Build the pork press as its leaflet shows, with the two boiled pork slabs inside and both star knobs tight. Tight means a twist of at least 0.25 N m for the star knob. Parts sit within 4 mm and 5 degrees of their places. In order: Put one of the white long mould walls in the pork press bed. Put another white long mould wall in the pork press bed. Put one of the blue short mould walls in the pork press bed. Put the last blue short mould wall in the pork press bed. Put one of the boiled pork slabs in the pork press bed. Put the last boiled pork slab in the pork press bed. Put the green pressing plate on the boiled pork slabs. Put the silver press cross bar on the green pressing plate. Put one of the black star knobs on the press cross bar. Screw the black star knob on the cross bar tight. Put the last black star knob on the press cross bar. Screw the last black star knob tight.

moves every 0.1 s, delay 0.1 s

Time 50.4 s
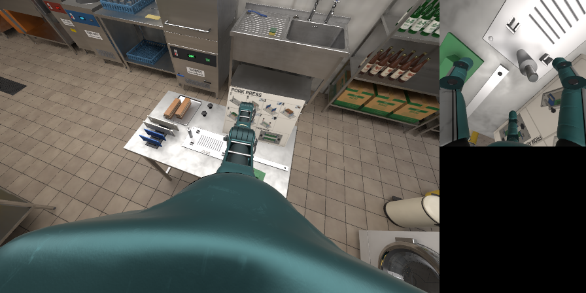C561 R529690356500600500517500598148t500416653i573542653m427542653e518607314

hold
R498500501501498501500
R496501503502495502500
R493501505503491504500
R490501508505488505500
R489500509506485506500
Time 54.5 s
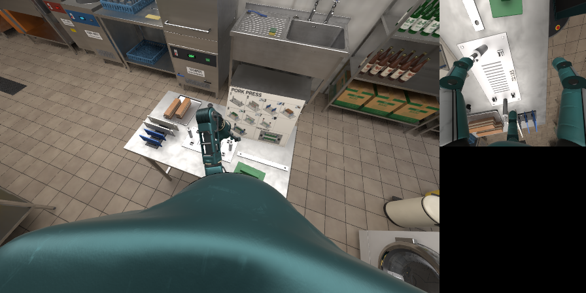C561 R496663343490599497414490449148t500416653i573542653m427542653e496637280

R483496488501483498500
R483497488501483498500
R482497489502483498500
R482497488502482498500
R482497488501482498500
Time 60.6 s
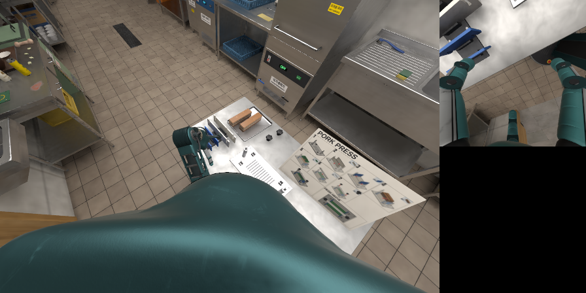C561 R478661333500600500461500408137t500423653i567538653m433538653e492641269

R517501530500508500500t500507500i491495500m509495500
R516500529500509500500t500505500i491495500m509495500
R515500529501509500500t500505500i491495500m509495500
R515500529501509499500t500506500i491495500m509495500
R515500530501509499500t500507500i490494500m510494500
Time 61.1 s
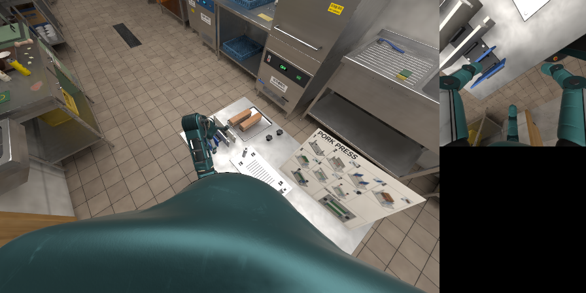C561 R486661348500600499448499415110t500434653i553531653m447531653e492637280

R515500530501509500500t500508500i490494500m510494500
R516501530500508500500t500508500i490494500m510494500
R517501529500508500500t500508500i490494500m510494500
R517500529501509500500t500508500i490494500m510494500
R516501529501509500500t500508500i489494500m511494500
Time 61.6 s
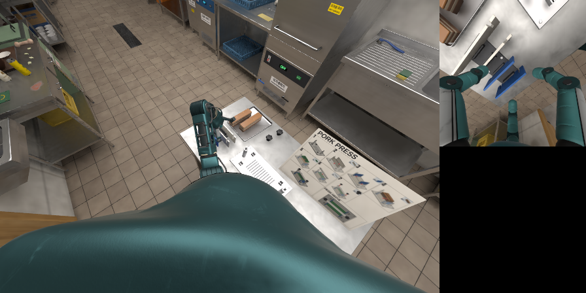C561 R494662363500600499436499424080t500446653i539523653m461523653e493630292

R517501529501509500500t500510500i489494500m511494500
R517501530501509499500t500512500i489494500m511494500
R517501531501509499500t500512500i490494500m510494500
R516502531500508500500t500513500i495497500m505497500
R515508527500507500500t500513499i496498499m504498499
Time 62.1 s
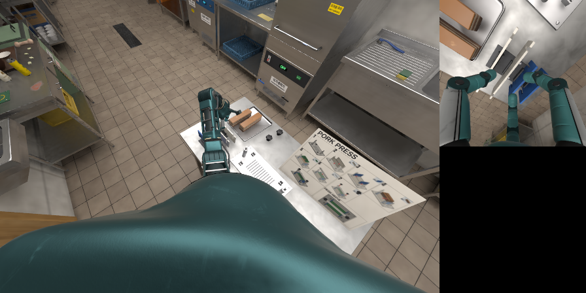C561 R503662379500600500424500435046t500462653i524514653m476514653e496620305

R511515520501506500500t500507499i498499499m502499499
R507518511t500507497i488493495m512493495
R502516504t500502500i499499500m501499500
R500510501t500503501
R499504500
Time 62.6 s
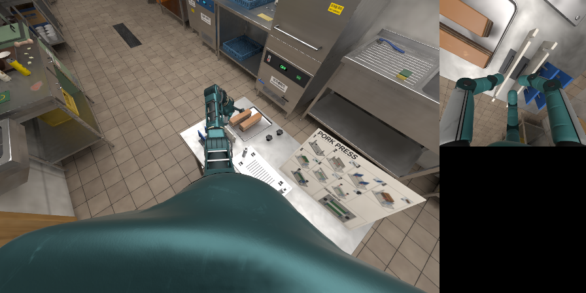C561 R507669386500600500420500440027t500473651i517510651m483510651e497615309

Rt500502499i498499499m502499499
Rt500502500i501501500m499501500
Rt500501500
R500503500
R500507501i501501501
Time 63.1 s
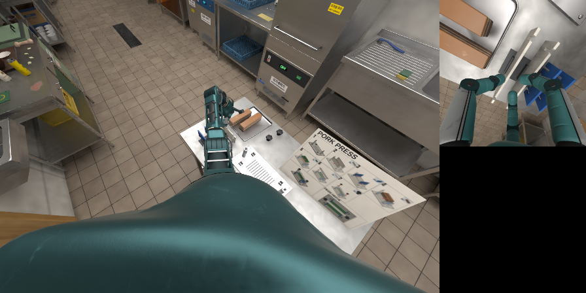C561 R506670386500600500420500440031t500476652i520512652m480512652e497615309

R500513501
R500516502
R500518502
R500517502
R500517501
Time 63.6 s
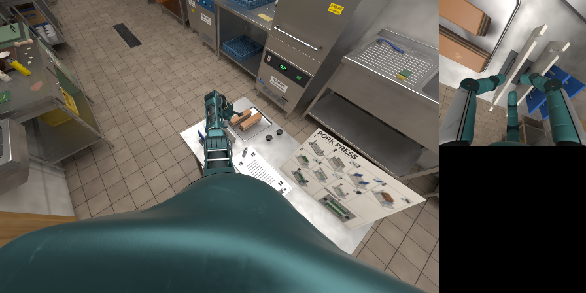C561 R506678387500600500420500440032t500476652i521512653m479512652e497614311

R500517500
R501514500
R501510500
R500505500
R500502500
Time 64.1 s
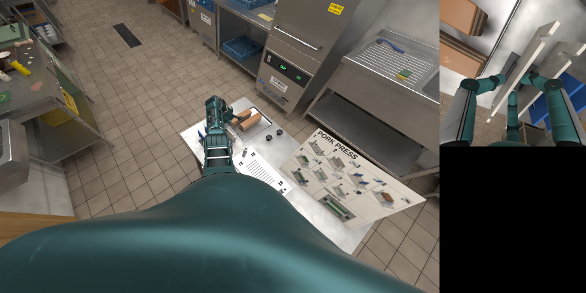C561 R507684387500600500420500440032t500476652i521512653m479512652e497612312

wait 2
Rt500502500i497498500m501499501
Rt500505500i495497500m503498501
Rm504498500
Rt500505500i495497500m505497500
Rt500505500i495497500m505497500
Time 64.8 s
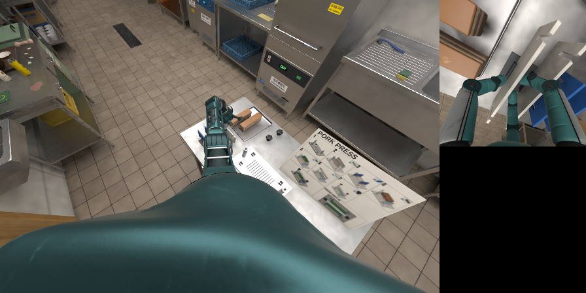C561 R507684387500600500420500440024t500480652i517510653m482511653e497612312

Ri495497500m505497500
Rt500505500i495497500m505497500
Rt500505500i495497499m505497499
Ri495497500m505497500
Rt500499500i495497500m505497500
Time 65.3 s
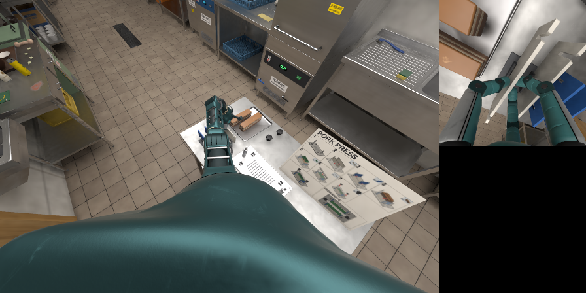C561 R507684387500600500420500440010t500486653i511506653m488507653e497612312

Ri494497499m500500499
Rt500503499i497498498m502499499
Rt500515493i484491489m515491490
Rt500525486i473484477m527484479
Rt500531479i465480467m534481469
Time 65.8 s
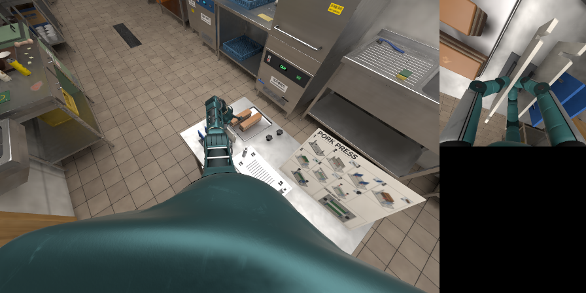C561 R507684387500600500420500440003t500486653i507504652m493504651e497612312

R500498500i467481468
R500493500
R500486500m531482471
R500483500
R501483499
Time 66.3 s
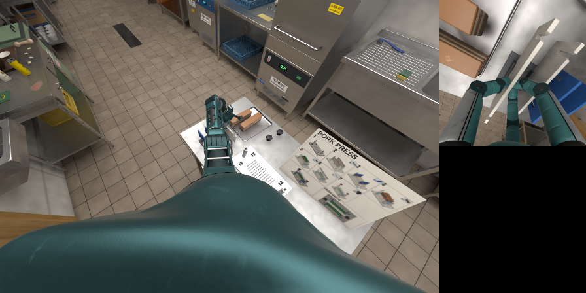C561 R507681387500600500420500440001t500487652i505503651m494503650e497614311

R501483499
R502483499
R504483499
R506484497
R510485496
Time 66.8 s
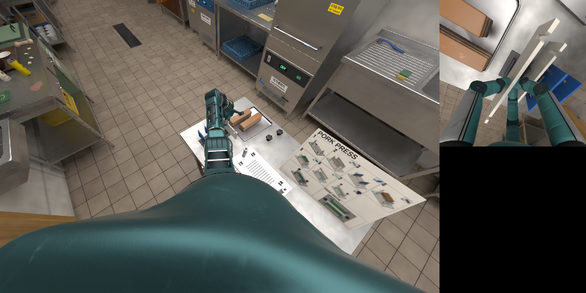C561 R508672386500600500420500440000t500487652i505503651m495503650e498615309

R514486495
R522484493
R527483489499500500500
R530486483
R529491477
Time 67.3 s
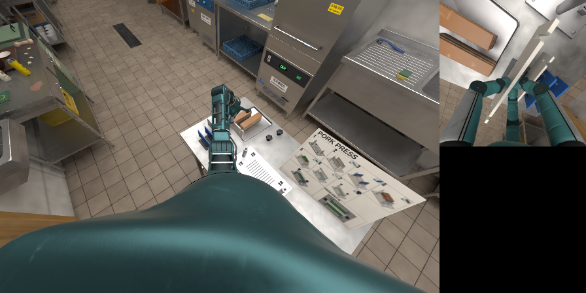C561 R518664382500600500420500440000t500487652i505503651m495503650e503619306

R526495472
R525498469
R524500467
R523501467
R523500468
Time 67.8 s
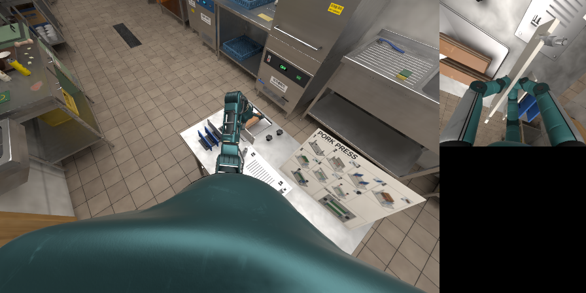C561 R531663367500600500420500440000t500487652i505503651m495503650e509629294

R524500469
R525500469
R524500469
R524499469
R524499469
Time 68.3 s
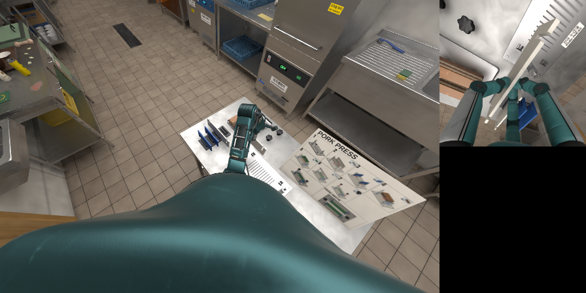C561 R543663351500600500420500440000t500487652i505503651m495503650e513635283

R524499468
R524499468
R524500468
R524502468
R523506469
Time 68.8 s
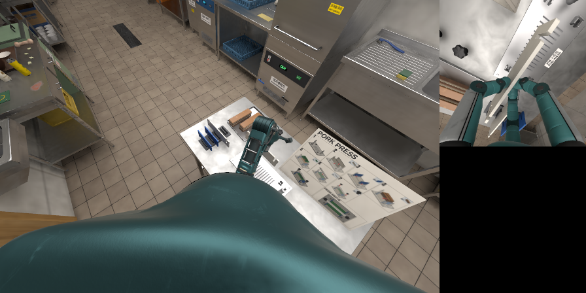C561 R555662335500600500420500440000t500487652i505503651m495503650e516639273

R522512471
R518521476
R514528482
R509528488
R506522493
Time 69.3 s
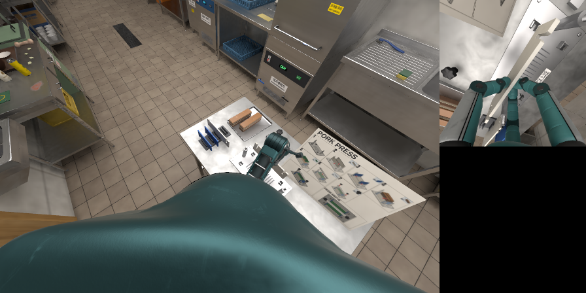C561 R564672323500600499420499440000t500487652i505503651m495503650e515642263

R503512497
hold
hold
hold
hold
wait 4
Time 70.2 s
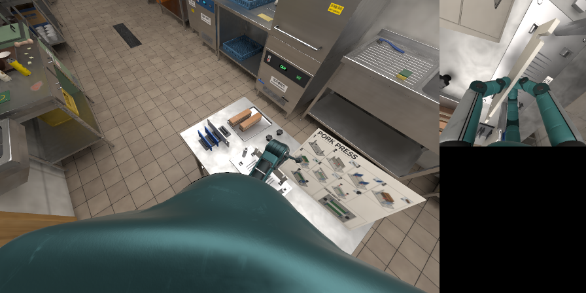C561 R566676321500600499420500440000t500487652i505503651m495503650e514642262

hold
R500501500
R499503501
R499505501
R499506501501500500500
R499506500
R499506500
